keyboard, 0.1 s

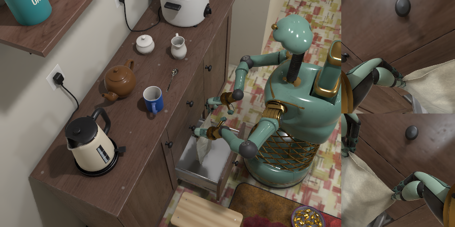R 56 1536 1004, -24 97 -5, -91 -21 37, 0, tips 11 33 106, 19 40 105, 3 43 106. L -11 1535 861, -17 95 26, 97 21 -12, 0, tips 12 -32 106, 18 -42 105, 4 -40 106. Camera 2068, -8 84 54, 100 10 0

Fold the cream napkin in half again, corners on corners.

R> a5 w1 i1 j1 L> a6 w1 q2 j1
